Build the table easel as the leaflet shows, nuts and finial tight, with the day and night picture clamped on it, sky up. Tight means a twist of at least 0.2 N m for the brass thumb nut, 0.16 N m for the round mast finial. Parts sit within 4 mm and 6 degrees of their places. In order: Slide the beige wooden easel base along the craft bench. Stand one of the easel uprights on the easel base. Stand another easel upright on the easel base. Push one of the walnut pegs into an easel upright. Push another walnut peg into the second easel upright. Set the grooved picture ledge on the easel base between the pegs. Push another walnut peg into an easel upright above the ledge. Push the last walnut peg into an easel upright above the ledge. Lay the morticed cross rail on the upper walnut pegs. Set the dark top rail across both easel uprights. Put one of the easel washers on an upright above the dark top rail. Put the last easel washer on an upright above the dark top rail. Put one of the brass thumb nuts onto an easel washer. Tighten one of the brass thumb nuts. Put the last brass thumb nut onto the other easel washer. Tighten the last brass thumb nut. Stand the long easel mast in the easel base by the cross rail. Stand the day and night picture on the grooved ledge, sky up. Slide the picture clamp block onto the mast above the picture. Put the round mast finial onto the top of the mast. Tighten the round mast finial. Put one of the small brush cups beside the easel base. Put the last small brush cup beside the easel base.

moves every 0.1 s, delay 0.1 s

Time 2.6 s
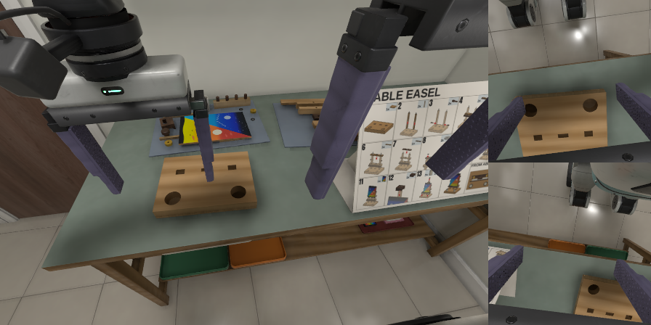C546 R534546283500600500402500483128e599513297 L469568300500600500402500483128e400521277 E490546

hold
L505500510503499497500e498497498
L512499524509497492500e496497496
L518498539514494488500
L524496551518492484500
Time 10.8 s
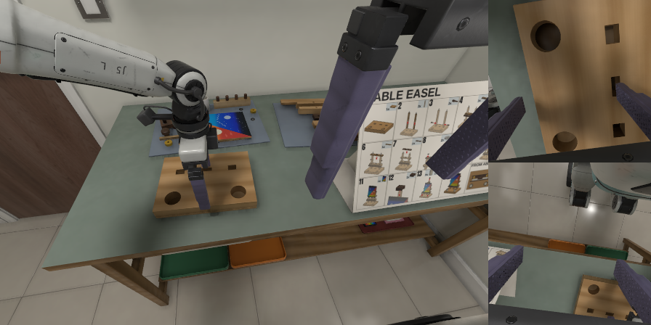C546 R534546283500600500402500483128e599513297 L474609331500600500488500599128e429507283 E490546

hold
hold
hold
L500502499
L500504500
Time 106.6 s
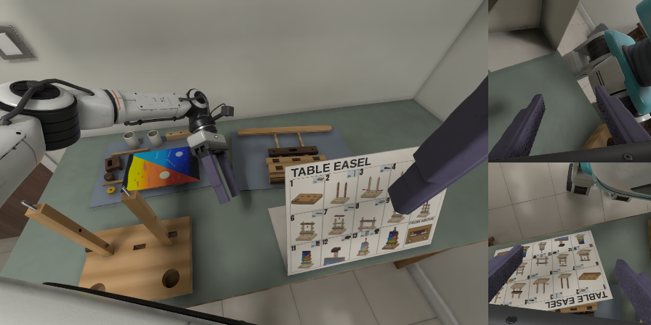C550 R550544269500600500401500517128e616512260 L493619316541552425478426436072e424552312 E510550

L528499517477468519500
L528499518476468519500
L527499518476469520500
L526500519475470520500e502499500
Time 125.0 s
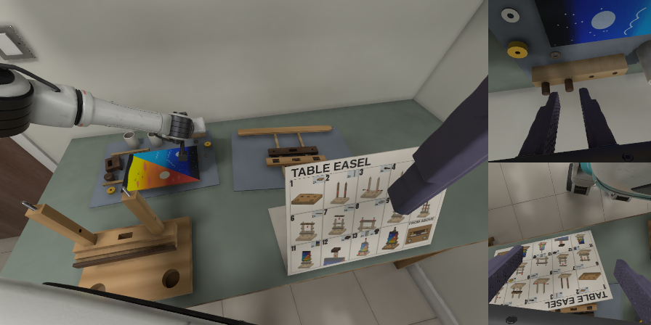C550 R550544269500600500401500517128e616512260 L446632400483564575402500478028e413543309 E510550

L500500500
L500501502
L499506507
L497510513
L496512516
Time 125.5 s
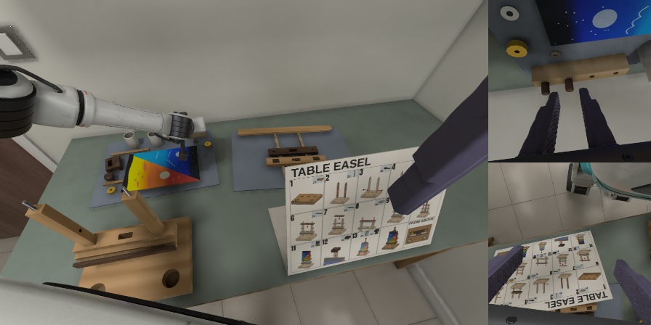C550 R550544269500600500401500517128e616512260 L446633401483564575402500478028e414544310 E510550

L497512515
L498511513
L497509511
L498505506
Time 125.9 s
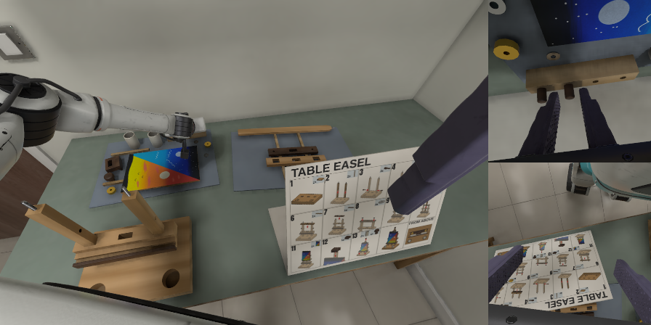C550 R550544269500600500401500517128e616512260 L445638408483565574402500478028e419549311 E510550

hold
L500500500501500500500
L500500500501499500472
hold
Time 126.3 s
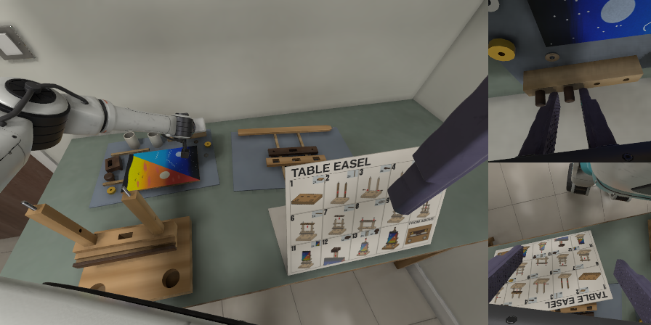C550 R550544269500600500401500517128e616512260 L444640409483564575402500478028e420551311 E510550

hold
hold
hold
hold
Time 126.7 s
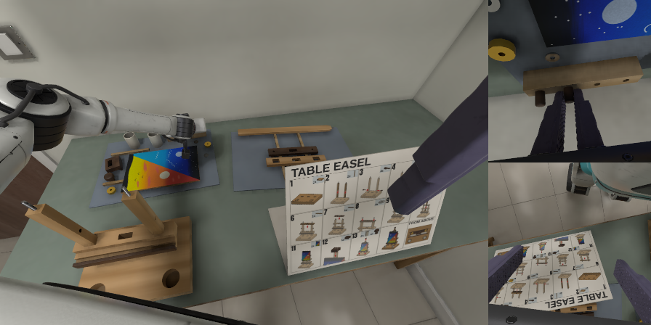C550 R550544269500600500401500517128e616512260 L444640409482564575403500477013e420551311 E510550

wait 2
L500489500
L500477500e487489497
L500471500
L500469499499500499500
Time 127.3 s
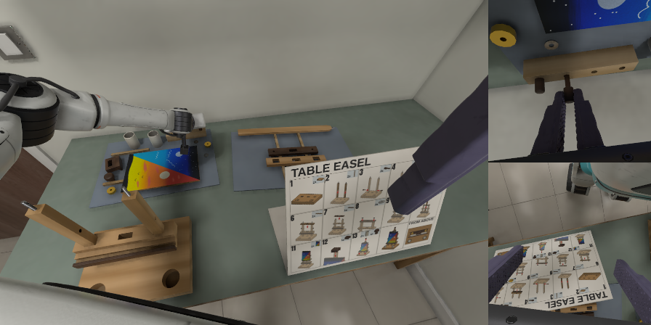C550 R550544269500600500401500517128e616512260 L444633409482564575403500477013e418549310 E510550

L502468489494499494500
L505470476489497489500
L508480460483494482500
L511491448477492476500
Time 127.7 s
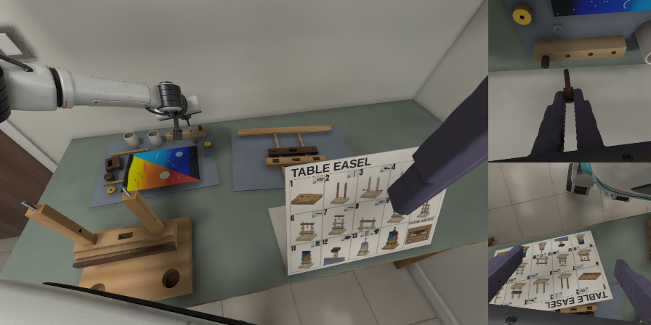C550 R550544269500600500401500517128e616512260 L446620402488573567404509473013e410538308 E510550

L513495444475491475500
L513495446476492476500
L511496457480494480500
L508497471486496486500
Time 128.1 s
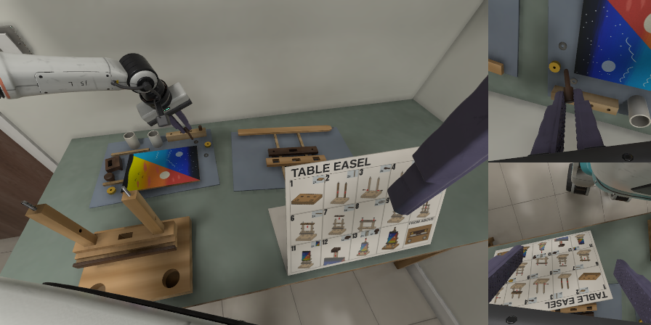C550 R550544269500600500401500517128e616512260 L451617379512591539416530455013e396534300 E510550

L505500485492498493500
L501501494
hold
L500500500
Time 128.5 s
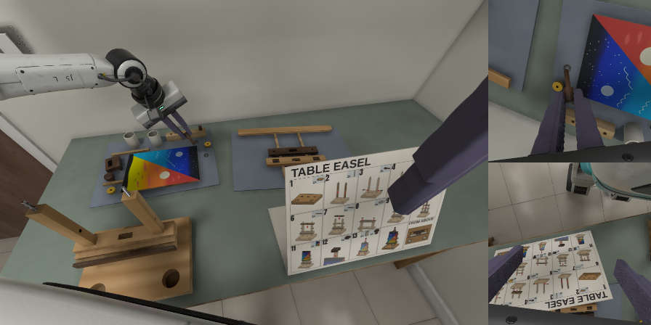C550 R550544269500600500401500517128e616512260 L452616373520593530420533450013e392535297 E510550

hold
B500500506
B500500517
L500500500500500499500 B500500530
L498500500 B500500541
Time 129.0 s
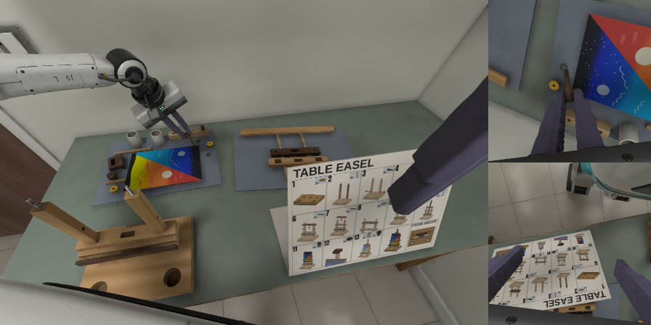C550 R550544269500600500401500517128e615512260 L452616373519593530420533450013e392535298 E510550

B500500551
R499500500 B500500559
B500500566
L499501500 B500500571
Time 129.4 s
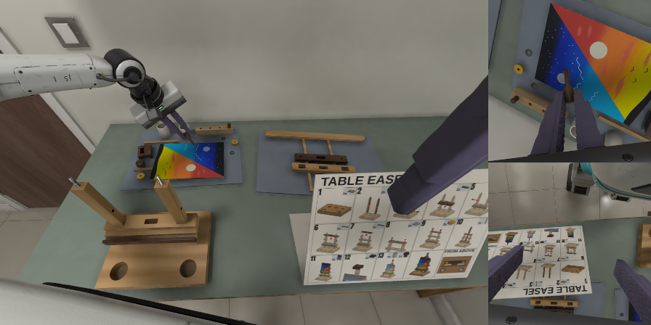C550 R550544269500600500401500517128e615512260 L452616373520593530420533450013e392535297 E510550

B500500575
B500500576
R500500501 B500500575
B500500571
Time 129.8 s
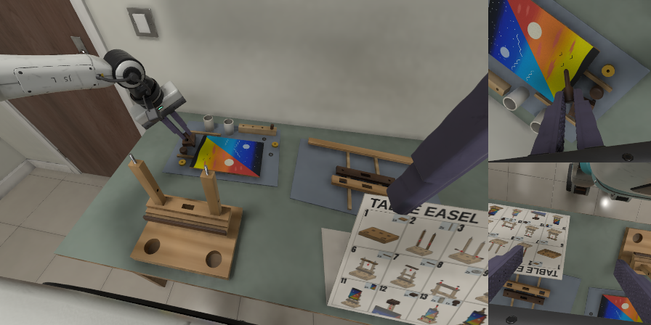C550 R550544269500600500401500517128e615512260 L452617373521593530420534450013e392535297 E510550

R500500500 B500500566
B500500559
B500500551
B500500542
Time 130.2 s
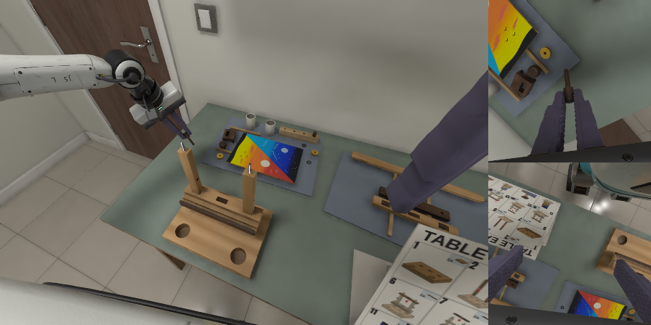C550 R550544269500600500401500517128e615512260 L452617373521593530420534450013e392535297 E510550

R501500499 L501499500 B500500531
B500500518
L502500500
L502500500500500501500
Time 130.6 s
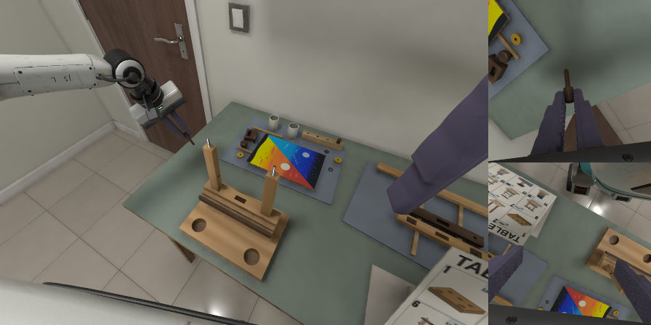C550 R550544269500600500401500517128e616512260 L452616373521593530420534450013e392535297 E510550

hold
hold
L500500498499500499500
L503498488495498494500
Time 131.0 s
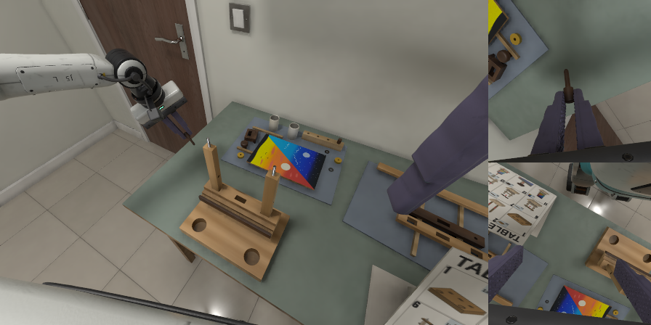C550 R550544269500600500401500517128e616512260 L452616373520593530420533450013e392535298 E510550

L506496476490496489500
L509494463484495483500
L512492454480494479500
L513490451478493477500
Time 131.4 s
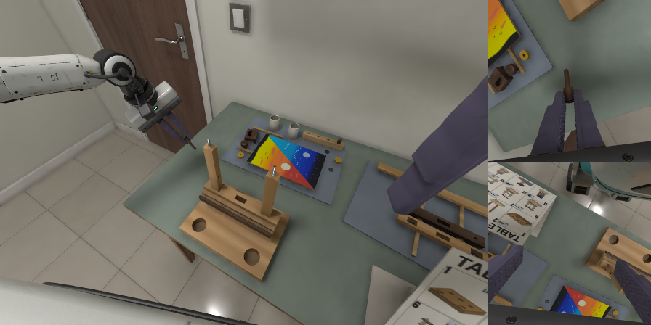C550 R550544269500600500401500517128e616512260 L455615363533593518428537441013e387537294 E510550

L513489451478493477500
L517489454481494479500
L519491460485495483500
L519495472490498490500e494501493
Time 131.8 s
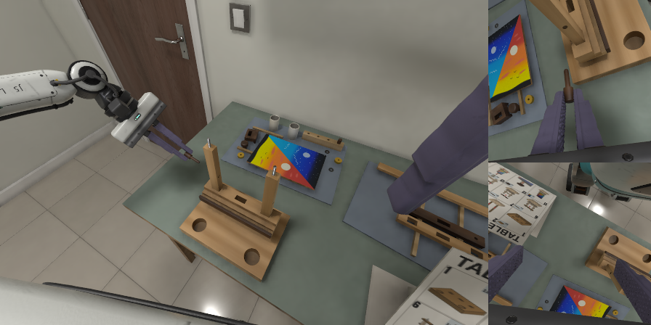C550 R550544269500600500401500517128e616512260 L461610343561579496448537423013e378542284 E510550

L517498483495499496500
L511499493499500499500
hold
hold
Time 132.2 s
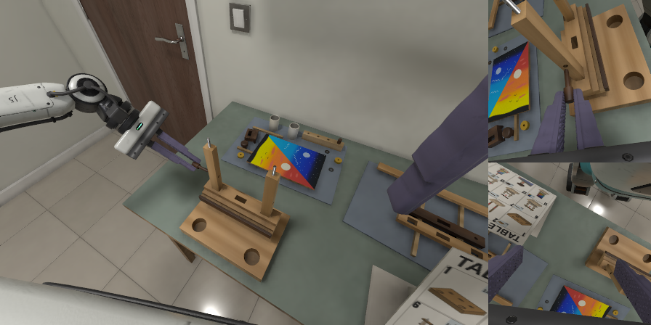C550 R550544269500600500401500517128e615512260 L468609334568572491453534418013e377542282 E510550

L500501500
hold
L501501499
L502501499
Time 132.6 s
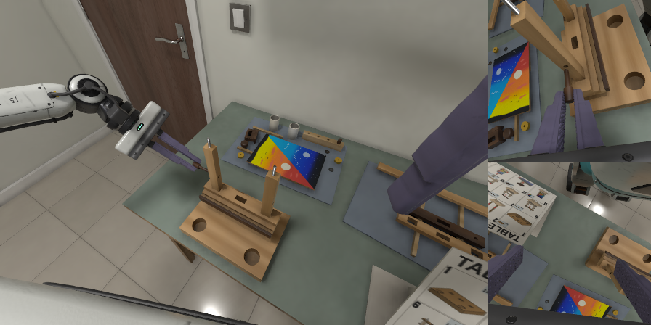C550 R550544269500600500401500517128e615512260 L468609334568572491453534419013e377542282 E510550

L503501498
L504501497
L505500497
L505500497
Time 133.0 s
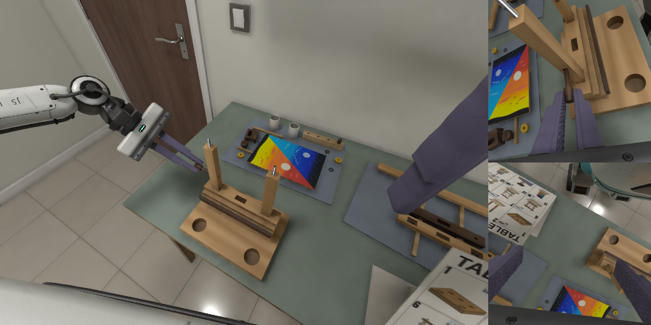C550 R550544269500600500401500517128e616512260 L470609333568572491453534419013e377542283 E510550

L505500498
L505500498
L505500497
L505500496
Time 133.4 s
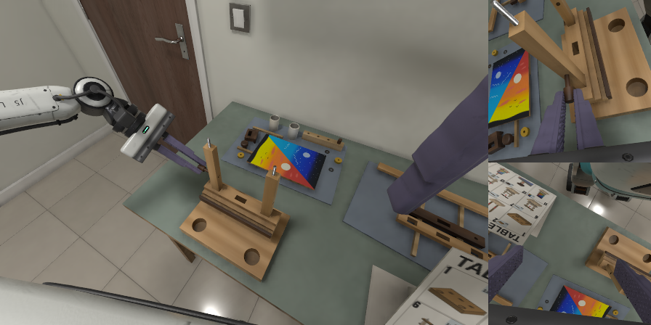C550 R550544269500600500401500517128e616512260 L472609332568572491453534419013e378542283 E510550

L505500497
L505500498
L505500497
L505500497
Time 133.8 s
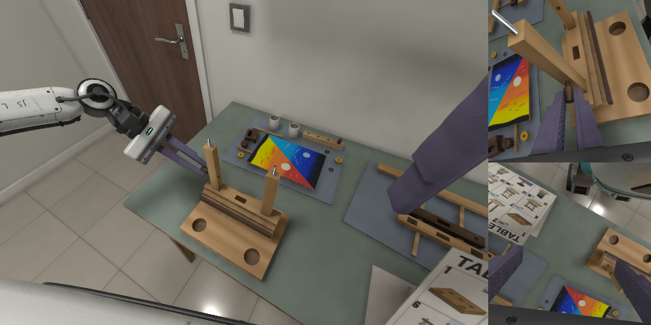C550 R550544269500600500401500517128e616512260 L474609331568572491453534419013e378542284 E510550

L505500497
L505500497
L505500497
L504500497
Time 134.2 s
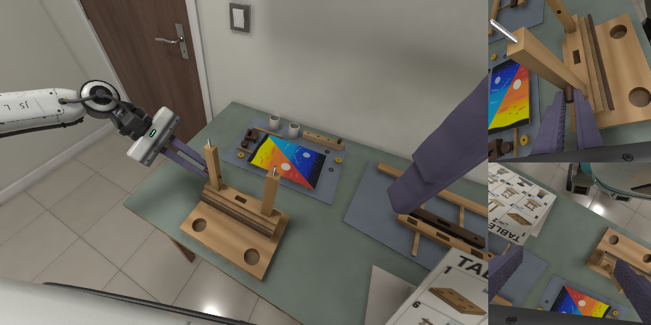C550 R550544269500600500401500517128e616512260 L477609329568572491453534419013e378542284 E510550

L503500498
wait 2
L501500499500500500515
L501500499500500500511
hold
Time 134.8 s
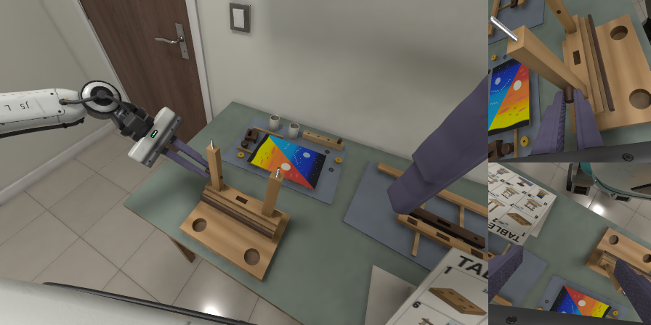C550 R550544269500600500401500517128e616512260 L477609329568573492453535419013e378542284 E510550

L501500499499500500500
hold
hold
hold
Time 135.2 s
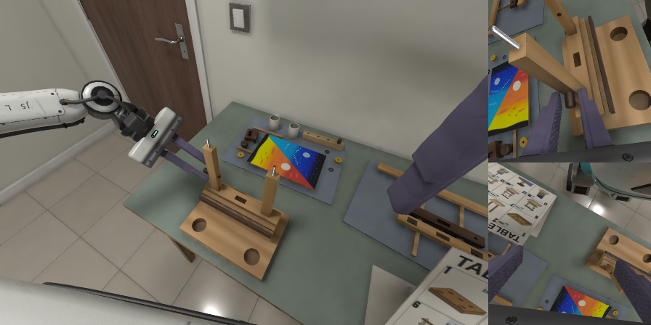C550 R550544269500600500401500517128e615512260 L477609329568573491453534418024e378542284 E510550

hold
hold
hold
R514504509502501499460e511502487 L492492501
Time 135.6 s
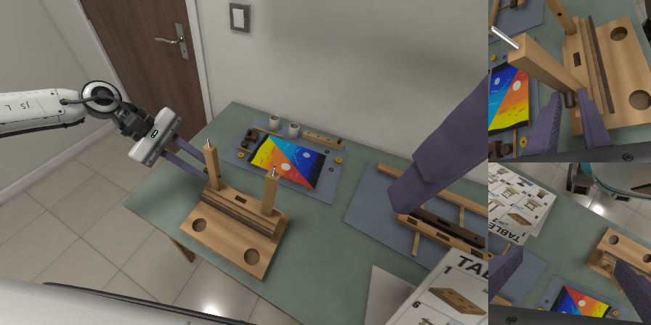C550 R550544269500600500401500517128e616512260 L477609329568573491453534418024e379542284 E510550

R530508519505503498460e519505475 L484483502
R543511527507504497460e524509467 L481479503
R550514532508505496500e524511463 L479478504501500501500
R554516534510506495500e522510458 L471480509503499507500
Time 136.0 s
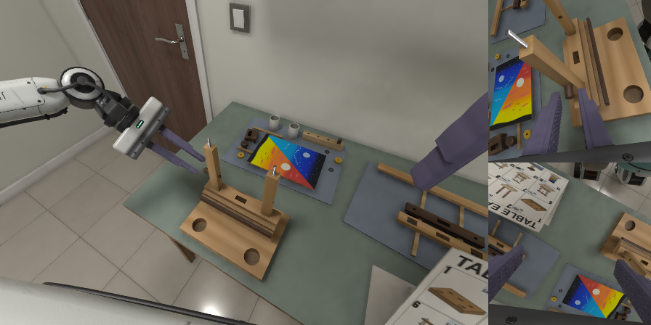C550 R564548278503600507402501522128e623515251 L471602330568573492454534418024e376541281 E510550

R556518533513506494500e519510456 L463484514505497515500
R555522528515507493460e517518459 L458493518508495525500
R552525523516509492460e515525463 L456501518512493533500
R540523515515508493460 L460503507514491537500
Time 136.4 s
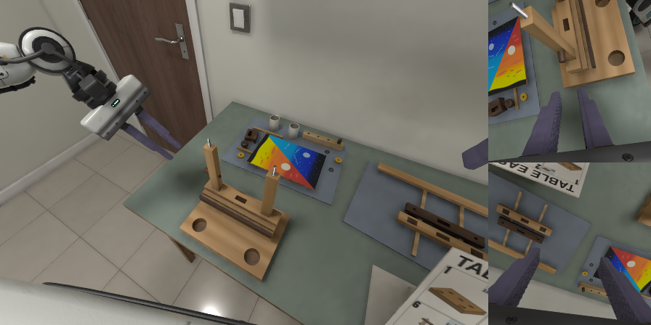C550 R588557291513596524405504532073e631521233 L454597336546589503449529419024e374536277 E510550

R525517507512506494466 L465501492514491538500
R512509502507504496500 L471499477514491537500
L478498470513492534500e520480522
R500500500501500500500 L486497473510494526500
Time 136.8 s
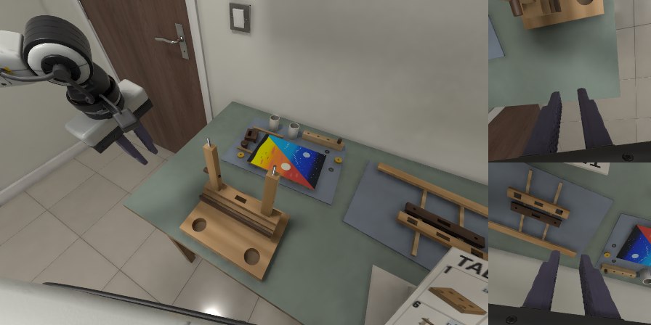C550 R597563294522591536409506540028e635529222 L440597330492596525448517417024e377530280 E510550

R500500500 L491497480507496518500
L495499489503498509500
hold
L500501499
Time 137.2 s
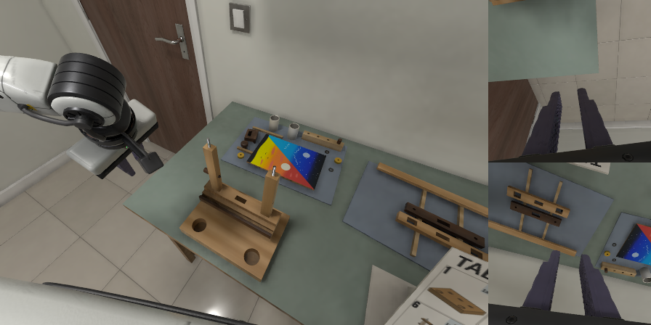C550 R597564294521590537409505540028e635529222 L436596323469589533449514415024e384524288 E510550

hold
hold
B500500504
B499500511
B498500520
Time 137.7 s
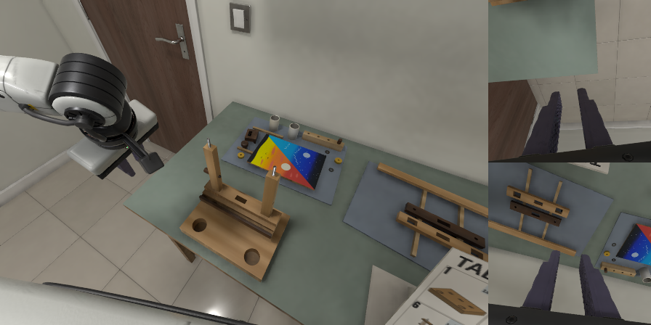C550 R597564294521590537409505540028e635529222 L437596323469590532448513415024e384524288 E510550

L499500499 B498500529
R499500500 B498500536
R499500501 B497500543
B496500550
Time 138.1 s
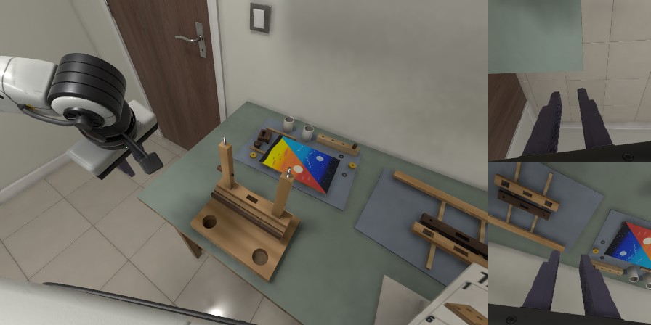C550 R597564294521590537409505540028e635529222 L436596323469590532448513415024e384524288 E510550

L499500500 B496500557
B496499562
R500500501 B495499567
B495500572
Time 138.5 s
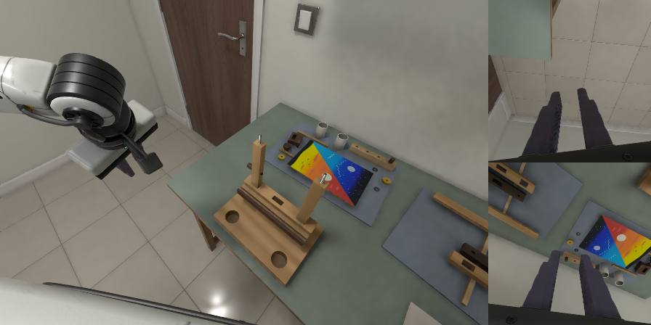C550 R597564294521590537409505540028e635529222 L436596323470590532448513415024e384525288 E510550

B495500575
L499500499 B494500578
R500500500 B494500580
B494499581
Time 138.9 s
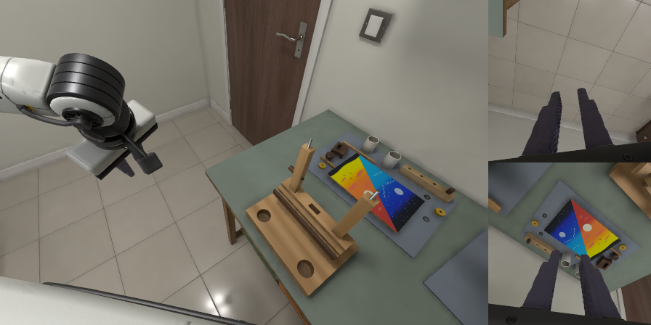C550 R597564294521591537409505540028e635529222 L436596323470590532448513415024e384525287 E510550

B494499581
R500500500 B494500581
B495500579
B495499576
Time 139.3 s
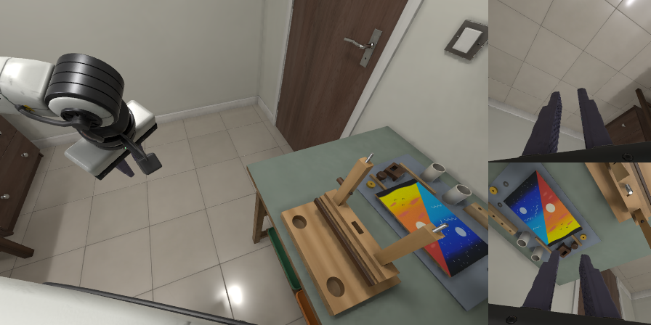C550 R597564294521591537409505540028e635529222 L436596323470590532448513415024e383525287 E510550

B495499573
B495500570
L500500500 B495500565
B496500559
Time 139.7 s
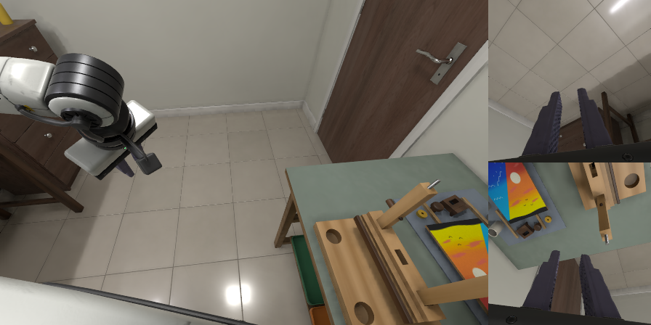C550 R597564294521591537409505540028e635529222 L436596323470590532448513415024e383525288 E510550

B496500553
B497500546
B497500539
R501500499 L501500501 B498500532
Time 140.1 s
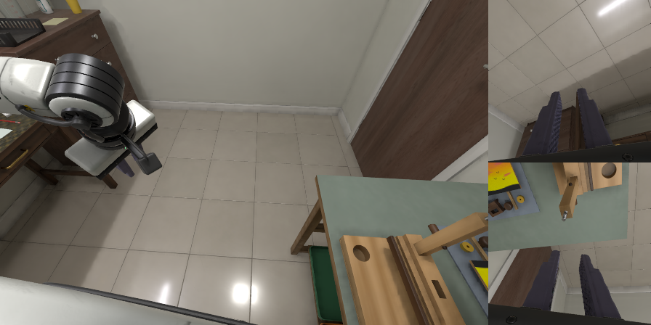C550 R597564294522591537409505540028e635529222 L436596323470590532448513415024e384525288 E510550

B498500524
B499500516
L501500500 B499500508
B496500497
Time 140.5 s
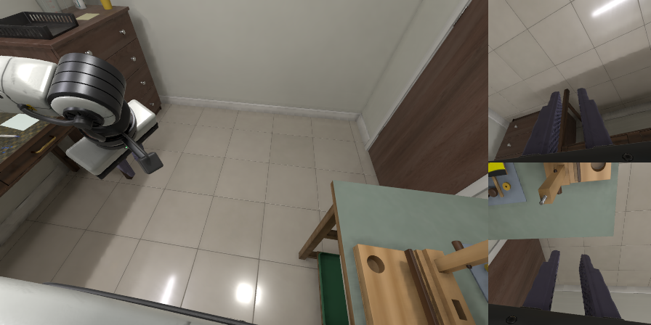C550 R597564294522590537409505540028e635529222 L436596323470590532448513415024e384525288 E510550

B489500483
B479500469
R501499497 B469501456
L501499499 B461502445
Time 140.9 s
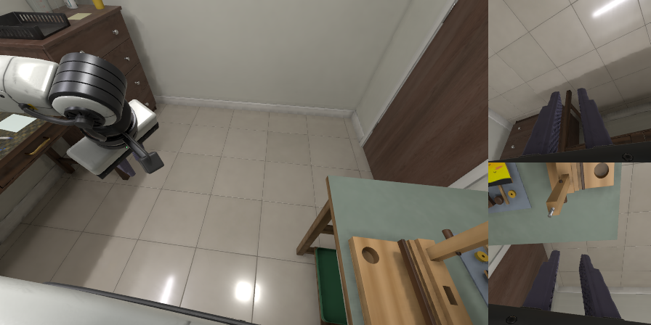C550 R597564294522591536409506540028e635529221 L437597323470590532448513415024e384524287 E510550

R500499498 B456503436
R500500499 B452503431
R500500499 B450503429
B451503429
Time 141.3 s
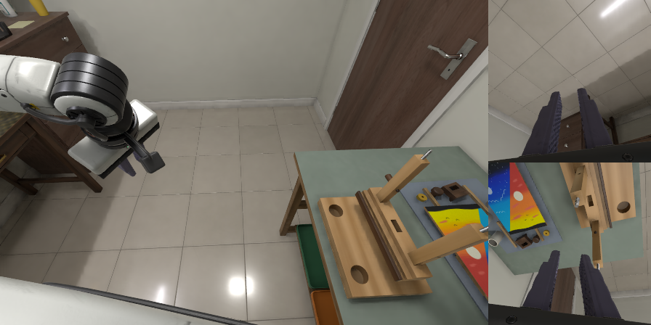C550 R597564294521591537409505540028e635529221 L437596323469590532448513415024e384524288 E510550

L500500500 B454503433
B459503440
B466502450
B474501461
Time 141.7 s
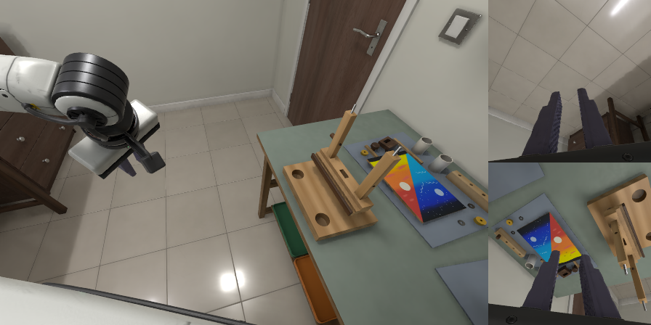C550 R597564294521590537409505540028e635529221 L437596323469590532449513415024e384524289 E510550

L499501501 B483500475
R499501502 B493500489
R499501503 L498501500500500500500
L499501501
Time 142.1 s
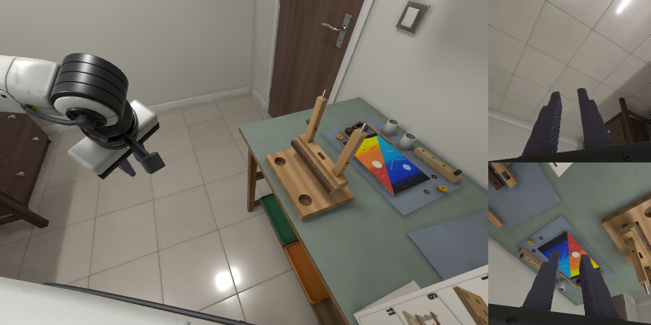C550 R597564294521590537409505540028e635529222 L437596323469589533448513415024e384524289 E510550

hold
hold
hold
hold
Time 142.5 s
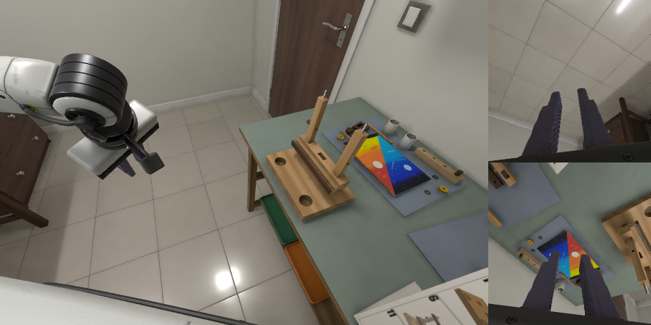C550 R597564294521590537409505540028e635529222 L437596323469589532449513415024e384525288 E510550

E499500
E484495
E456485
E424475
E404468
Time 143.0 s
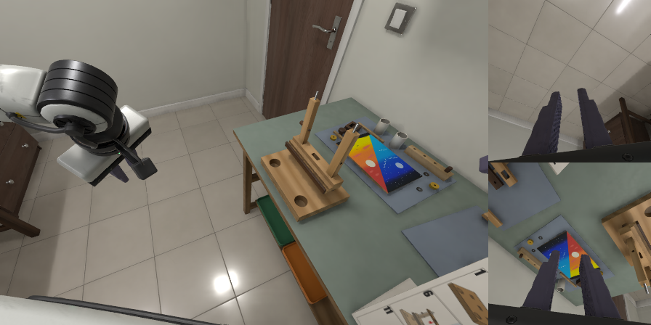C549 R593564300519590538406505534028e635530230 L431597319467589530454513412024e381525280 E506549

E405468
E426475
hold
hold
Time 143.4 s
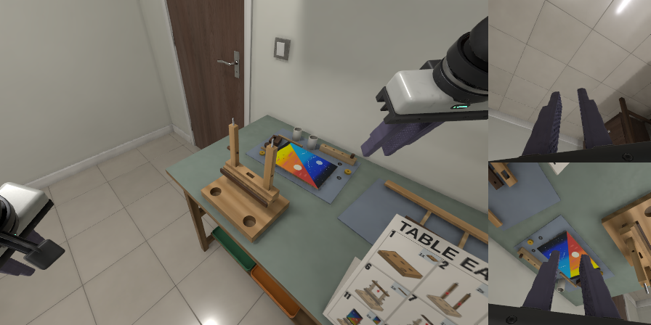C541 R560567329503590543400505496028e625532281 L403599285458589516491513401024e371527231 E484541

hold
hold
hold
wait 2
R507500516501501500500
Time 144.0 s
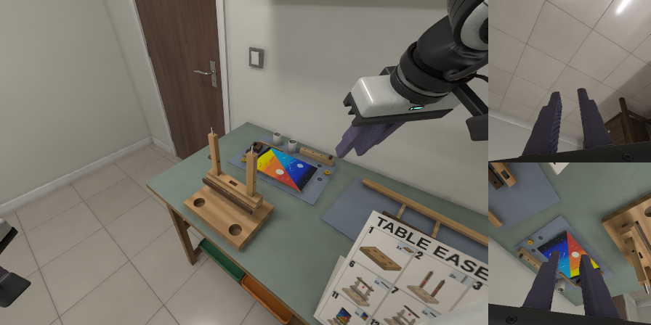C540 R553567333500590543401505489028e622533289 L399600278457589513498513401024e371528222 E480540

R515501533503501500500
R522503547504502501500
R527505555505503501500
R529510558507503500500
